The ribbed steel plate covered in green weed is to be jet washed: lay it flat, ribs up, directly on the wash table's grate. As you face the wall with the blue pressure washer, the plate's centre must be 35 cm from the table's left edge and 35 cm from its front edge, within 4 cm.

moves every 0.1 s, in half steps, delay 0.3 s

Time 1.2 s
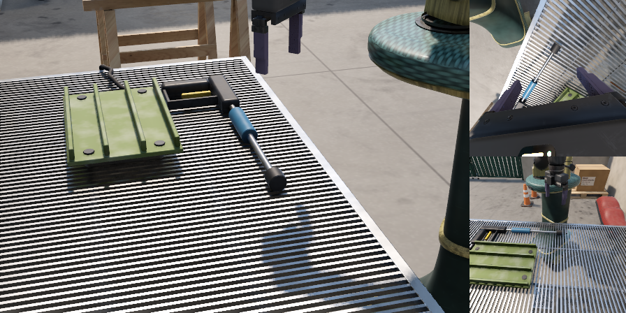C527 R519606546500600501448500415110e569492572

hold
R492502505500502500500
R478506513500506500500
R459512522498510499500
R445516530498514499500
R435520539498518499500
R427522545498522499500
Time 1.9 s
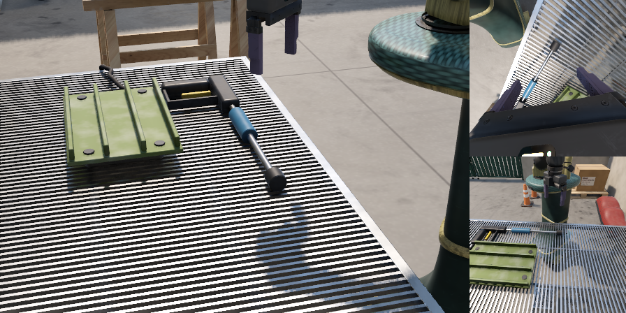C527 R514607549500600500444500417110e565494572

R418524549498524499500
R414526551498524499500
R415526550498522499500
R414526551497522501500
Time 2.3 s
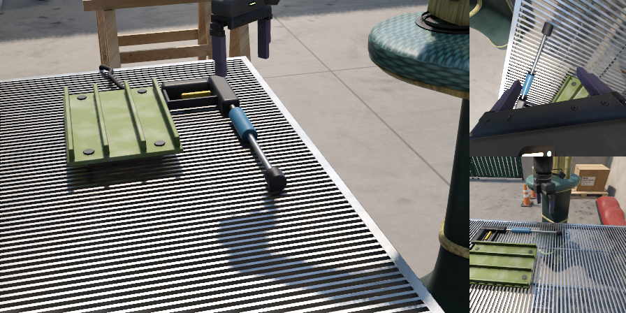C527 R499612558501600499432500427110e554500574

R416524552497522501500
R415524554498524499500
R415526550498524499500
R416526548498524499500
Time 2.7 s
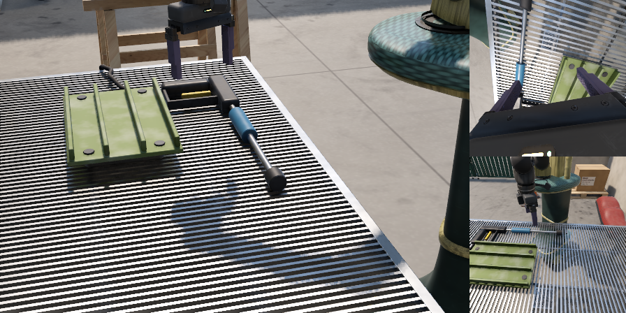C527 R480618568502600497421500439110e540511578

R415526550497524501500
R415524550497522501500
R418524549498522499500
R420526545498522499500
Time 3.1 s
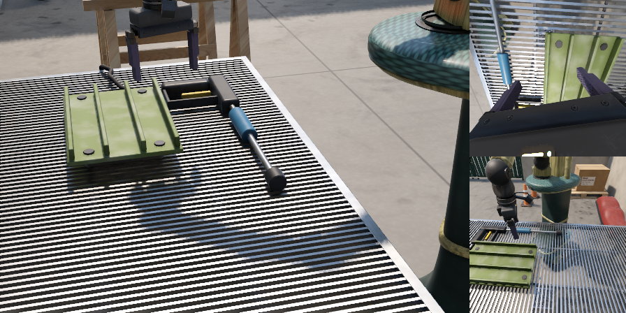C527 R462623579503600495411500454110e527524583

R427524541497520501500
R439518536497516501500
R453512528499512502500
R467508520499510502500
